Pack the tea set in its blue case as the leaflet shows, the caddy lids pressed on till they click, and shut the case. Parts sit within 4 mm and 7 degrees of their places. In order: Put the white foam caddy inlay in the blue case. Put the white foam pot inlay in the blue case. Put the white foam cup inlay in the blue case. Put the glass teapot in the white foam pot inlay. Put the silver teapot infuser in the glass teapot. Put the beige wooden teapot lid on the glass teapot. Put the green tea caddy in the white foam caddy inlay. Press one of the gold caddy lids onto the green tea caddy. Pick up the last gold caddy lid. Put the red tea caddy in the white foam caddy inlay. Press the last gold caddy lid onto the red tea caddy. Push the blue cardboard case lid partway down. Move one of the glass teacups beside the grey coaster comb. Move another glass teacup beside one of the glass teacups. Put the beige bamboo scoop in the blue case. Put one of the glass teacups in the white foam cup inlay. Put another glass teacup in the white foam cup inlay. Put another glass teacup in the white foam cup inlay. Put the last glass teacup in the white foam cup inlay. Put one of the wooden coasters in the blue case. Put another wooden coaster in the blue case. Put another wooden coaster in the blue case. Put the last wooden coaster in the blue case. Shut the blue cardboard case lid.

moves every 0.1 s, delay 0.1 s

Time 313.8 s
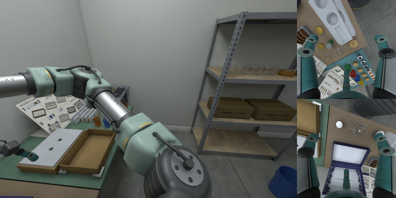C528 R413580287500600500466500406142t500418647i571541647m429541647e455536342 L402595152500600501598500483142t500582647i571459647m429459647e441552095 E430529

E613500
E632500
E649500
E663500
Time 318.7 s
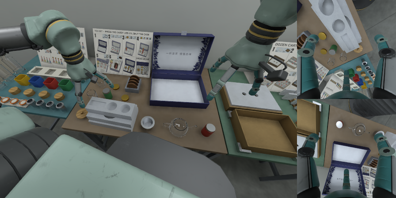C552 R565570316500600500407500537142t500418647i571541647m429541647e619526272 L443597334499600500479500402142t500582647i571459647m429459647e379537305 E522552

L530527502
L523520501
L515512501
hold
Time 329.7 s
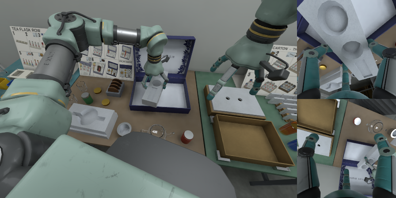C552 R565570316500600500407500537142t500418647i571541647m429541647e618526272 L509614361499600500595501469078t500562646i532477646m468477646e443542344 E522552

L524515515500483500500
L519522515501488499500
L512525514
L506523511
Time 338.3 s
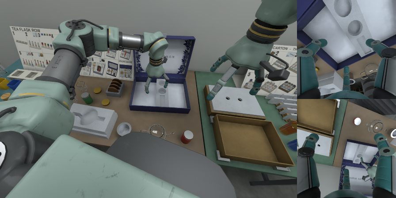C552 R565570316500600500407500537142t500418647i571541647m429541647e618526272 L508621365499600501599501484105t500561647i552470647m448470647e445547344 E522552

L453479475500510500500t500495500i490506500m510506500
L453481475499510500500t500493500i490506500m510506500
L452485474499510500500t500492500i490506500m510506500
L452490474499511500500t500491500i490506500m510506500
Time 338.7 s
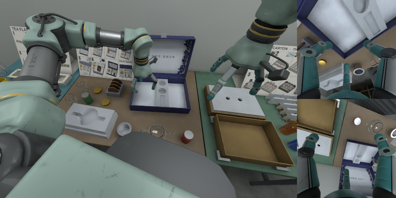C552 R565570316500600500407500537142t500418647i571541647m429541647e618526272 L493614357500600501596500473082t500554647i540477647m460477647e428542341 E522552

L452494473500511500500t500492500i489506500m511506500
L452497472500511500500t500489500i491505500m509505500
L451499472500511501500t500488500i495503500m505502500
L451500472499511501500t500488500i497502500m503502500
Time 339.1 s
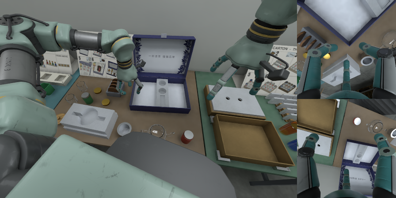C552 R565570316500600500407500537142t500418647i571541647m429541647e618526272 L476613348501600501592500461056t500542647i528483647m472484647e411541334 E522552

L451500472499511501500t500498499i496502499m503502499
L451499472499511500500t500495498i490506497m510506497
L451499472500511500500t500498499i498501499m502501499
L451500472500511500500t500491498i492504497m507504497
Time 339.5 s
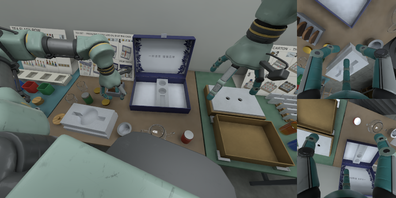C552 R565570316500600500407500537142t500418647i571541647m429541647e618526272 L460613340500600500586500449041t500534646i522487645m478487645e394542323 E522552

L451500471500511501500t500500501i505497501m495497501
L452501471500511501500t500500501i501500501m500500501
L453505472500510501500t500501501i506497502m494497502
L454510474500508500500t500499501
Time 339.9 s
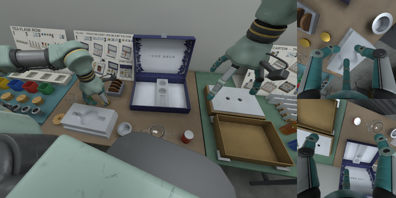C552 R565570316500600500407500537142t500418647i571541647m429541647e618526272 L443614331500600501579500438041t500531646i523487646m477487646e379547307 E522552

L459515478499506500500m497498501
L465519482
L473518487500501501500
L481514490
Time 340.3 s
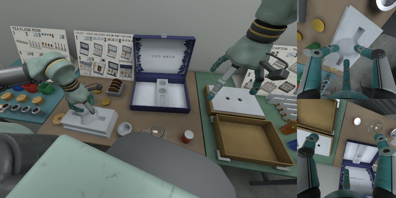C552 R565570316500600500407500537142t500418647i571541647m429541647e619526273 L430619324501600500574499433045t500530647i526485646m474485647e369555290 E522552

L490508494
hold
L499500498
hold
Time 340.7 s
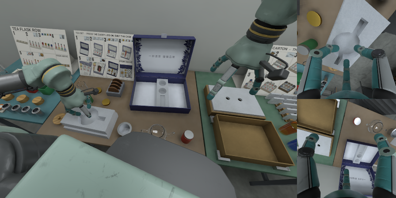C552 R565570317500600500407500537142t500418647i571541647m429541647e619526272 L426622322500600500575500433045t500530647i526485646m474485647e367557283 E522552

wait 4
L502498499
hold
hold
hold
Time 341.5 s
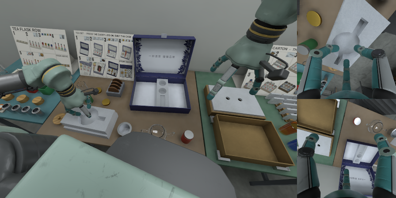C552 R565570316500600500407500537142t500418647i571541647m429541647e619526272 L426622322500600500575500433045t500530647i526485646m474485647e367557283 E522552

hold
L500508498
L500518498
L499526498
L500528498
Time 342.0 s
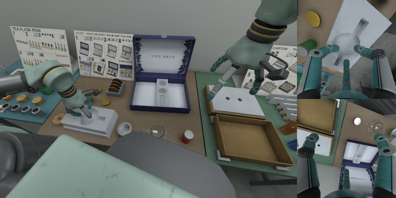C552 R565570316500600500407500537142t500418647i571541647m429541647e619526273 L426625322500600500575500433045t500530647i526485646m474485647e367557284 E522552

L500524498
L501519498
L501510498500500500500
hold
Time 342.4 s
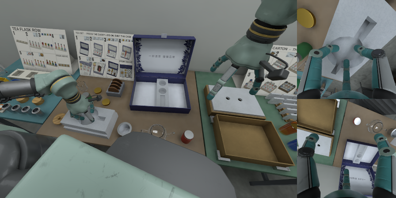C552 R565570316500600500407500537142t500418647i571541647m429541647e619526272 L426634322500600501575500433044t500530647i525485646m474485647e368556286 E522552

Li504499501
Lm496499501
L499501500t500501500i506498502
Li507498502m495498501
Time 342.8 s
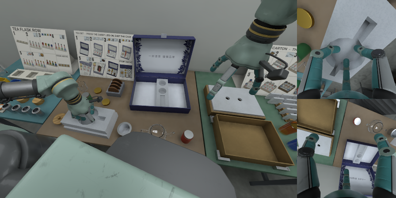C552 R565570317500600500407500537142t500418647i571541647m429541647e618526273 L426635322500600500575500433040t500530647i522486646m477486646e368556287 E522552

L500499499i508497502
Lm494497501
Li509497501m493497501
hold
Lt500502500i510496501m492497501
Li511496502m491497502
Lm490497502
Li512496502
Lt500507500i516494501m485494501
Lt500517500i525489500m476489500
Lt500520500i528487499m473488499
L500499499t500521501i530486499m471487499
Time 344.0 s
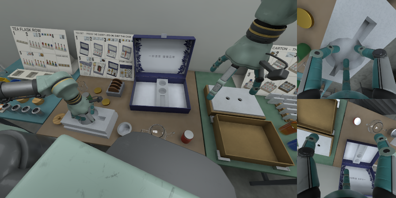C552 R565570317500600500407500537142t500418647i571541647m429541647e618526273 L426635322500600500575500433042t500531645i524486646m476486646e368556286 E522552

Lt500523502i533484500m469485500
Lt500524502i535484499m468483500
Lt500523502i532485499m472485500
Lt500525501i532485498m471484499
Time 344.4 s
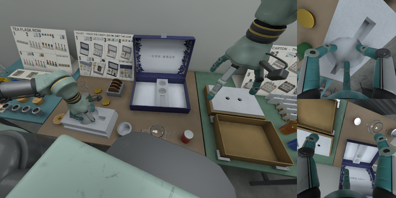C552 R565570317500600500407500537142t500418647i571541647m429541647e618526273 L426633322500600501575501434056t500535644i530482645m468483645e368556287 E522552

Lt500526501i533485499m471484499
Lt500527501i534484499m471483499
Lt500528501i535483499m471482499
Lt500529501i535483499m471481499
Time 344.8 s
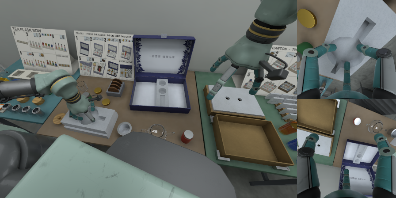C552 R565570317500600500407500537142t500418647i571541647m429541647e618526273 L426633323500600502575501434060t500537645i532482644m465482645e368556287 E522552

Lt500530501i536482498m471481499
Lt500531501i537482498m471480499
Lt500532501i537481498m470480499
Lt500533501i538481498m470479499
Lt500534500
Lt500535500i538480497m469479498
Lt500535499m469478498
Lt500536499i539480497
Li539480496m469477497
Lm468477497
Lt500536498i539479495
Lm468476496
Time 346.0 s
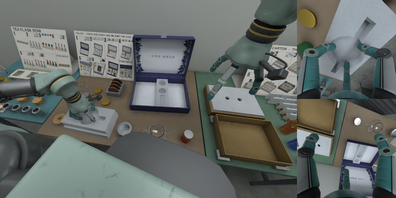C552 R565570317500600500407500537142t500418647i571541647m429541647e618526273 L426632323499600502575502434064t500540646i534481646m465481647e368556287 E522552

Li540479495
L500508497t500508502i510495502m494494501
L499506498t500500501i500500501m501499500
L499503498t500497501i498501501m503501500
L499499498t500495500i497502501m504502500
L499492498t500495500i498502501m503502501
L500485498t500494499i494504499m506504499
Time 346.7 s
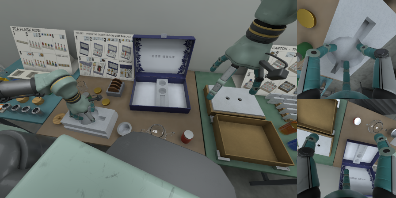C552 R565570317500600500407500537142t500418647i571541647m429541647e618526273 L426633322500600501575501434056t500537647i530482646m469482646e368556286 E522552

L501480498t500488496i485509495m515509495
L501480498t500500499i500501500m501500500
L501483499t500503501i504498501
L500488499t500506502
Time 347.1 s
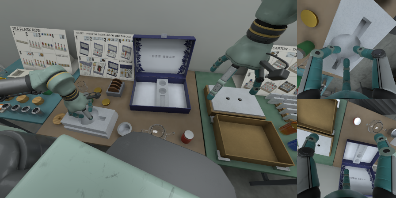C552 R565570316500600500407500537142t500418647i571541647m429541647e619526272 L426628322500600500575500433035t500527644i521488644m478487644e367556284 E522552

hold
L500496499
Lm499500500
L501498499
